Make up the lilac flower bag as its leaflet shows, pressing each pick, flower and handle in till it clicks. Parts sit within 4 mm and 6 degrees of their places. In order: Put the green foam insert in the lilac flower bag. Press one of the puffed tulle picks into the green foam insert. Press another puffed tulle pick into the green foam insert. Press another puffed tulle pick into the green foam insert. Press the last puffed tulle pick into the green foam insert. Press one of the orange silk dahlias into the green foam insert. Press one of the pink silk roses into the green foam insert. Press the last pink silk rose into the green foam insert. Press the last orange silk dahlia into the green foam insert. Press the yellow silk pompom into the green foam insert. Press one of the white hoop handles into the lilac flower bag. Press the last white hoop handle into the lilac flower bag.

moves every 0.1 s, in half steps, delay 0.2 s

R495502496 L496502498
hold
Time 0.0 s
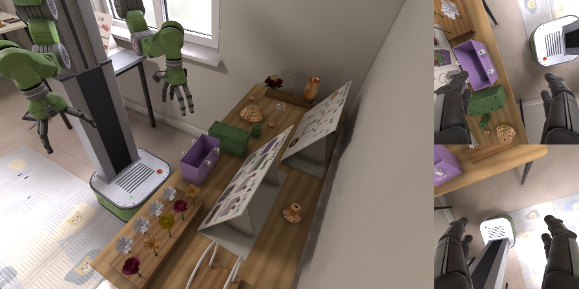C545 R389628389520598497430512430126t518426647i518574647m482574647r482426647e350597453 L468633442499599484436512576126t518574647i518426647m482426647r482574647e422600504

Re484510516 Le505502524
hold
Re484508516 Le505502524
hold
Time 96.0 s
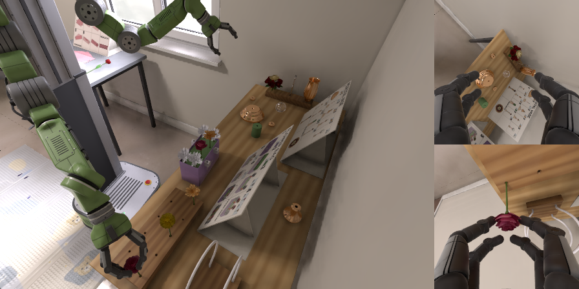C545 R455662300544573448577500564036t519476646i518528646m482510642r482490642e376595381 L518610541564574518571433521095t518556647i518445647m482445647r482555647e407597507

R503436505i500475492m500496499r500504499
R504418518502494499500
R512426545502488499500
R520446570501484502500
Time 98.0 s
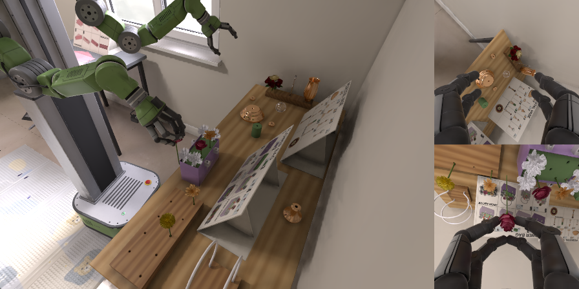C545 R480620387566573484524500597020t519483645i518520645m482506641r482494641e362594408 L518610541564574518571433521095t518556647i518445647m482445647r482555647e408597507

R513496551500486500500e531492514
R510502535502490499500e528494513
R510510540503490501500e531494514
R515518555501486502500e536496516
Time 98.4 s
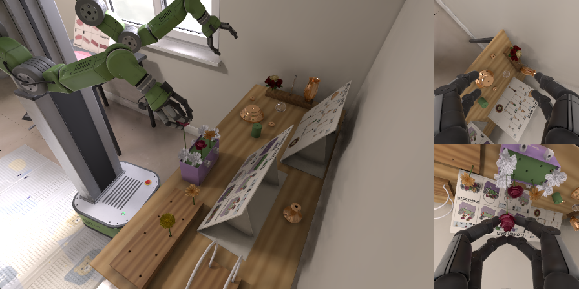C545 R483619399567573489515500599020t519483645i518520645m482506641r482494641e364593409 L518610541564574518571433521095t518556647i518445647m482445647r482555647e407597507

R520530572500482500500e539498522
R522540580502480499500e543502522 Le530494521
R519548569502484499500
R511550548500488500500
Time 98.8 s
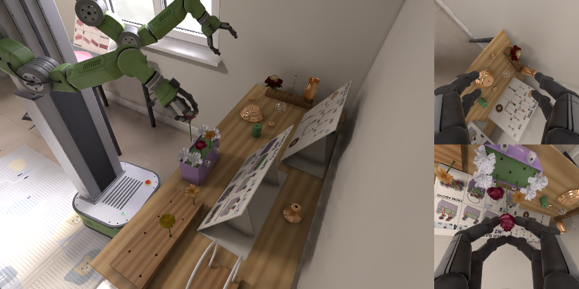C545 R488624416568573498503500600020t519483645i518520645m482506641r482494641e367594411 L518610541564574518571433521095t518556647i518445647m482445647r482555647e408597507

R504544522
R499536503
R496522495
hold
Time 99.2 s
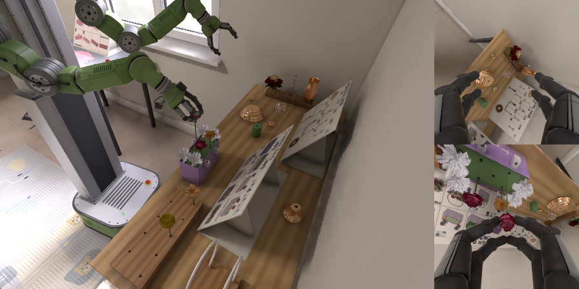C545 R491632423568573501498500600020t519483645i518520645m482506641r482494641e368595412 L518610541564574518571433521095t518556647i518445647m482445647r482555647e407597507

hold
R497504495
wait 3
R495502494
hold
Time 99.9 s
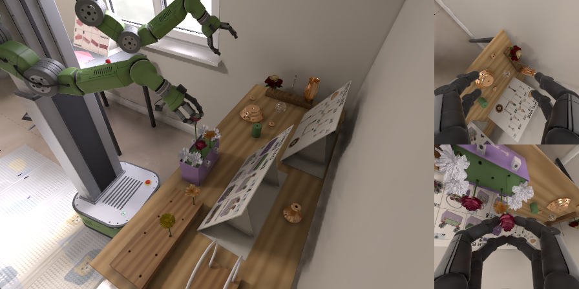C545 R491634423568573502497500600020t519483645i518520645m482506641r482494641e368596412 L518610541564574518571433521095t518556647i518445647m482445647r482555647e407597507

hold
R497504495
hold
R504506498
R511510506
R512514507
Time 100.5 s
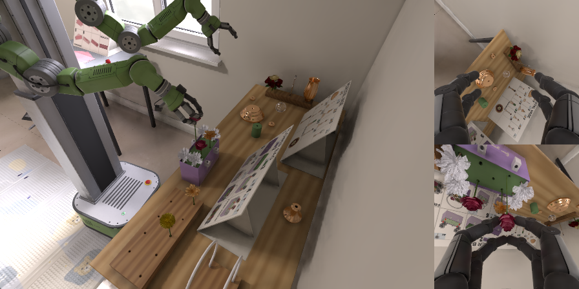C545 R490634423568573502497500600020t519483645i518520645m482506641r482494641e368596412 L518610541564574518571433521095t518556647i518445647m482445647r482555647e407597507

R508516503
R502522499
R499526498
R496534497
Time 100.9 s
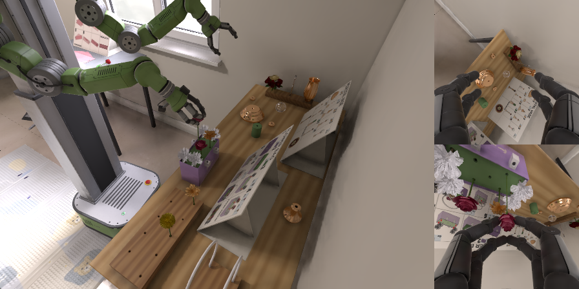C545 R493636425568574502498500600020t519483645i518520645m482506641r482494641e370596412 L518610541564574518571433521095t518556647i518445647m482445647r482555647e407597507

R497542495
R497542495
R497534495
R496526495
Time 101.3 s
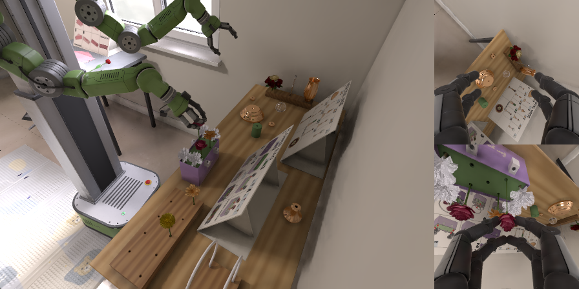C545 R493644425568573502497500600020t519483645i518520645m482506641r482494641e371597412 L518610541564574518571433521095t518556647i518445647m482445647r482555647e407597507

R496522495
R496516495
R496510495
hold
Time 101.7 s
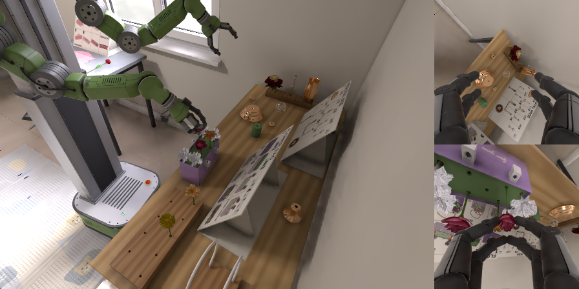C545 R494648425568573502497500600020t519484645i518520645m482506641r482494641e371598412 L518610541564574518571433521095t518556647i518445647m482445647r482555647e407597507

hold
R497506495t500510497i500484495m500494498r500506498
Rt500503499i500495499m500498499r500502499
Rt500499500i500501500m500501500r500499500
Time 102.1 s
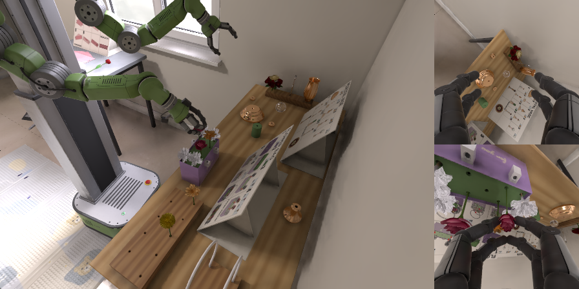C545 R494648425568573502497500600020t519483645i518519645m482506642r482494642e371598412 L518610541564574518571433521095t518556647i518445647m482445647r482555647e408597507

Ri500501500m500501500r500499500
Rt500499500i500501500m500502500r500498500
Rt500499500i500502500m500502500r500498500
R496504495t500495500i500505500m500508501r500492501
Rt500489500i500511500m500517503r500484503
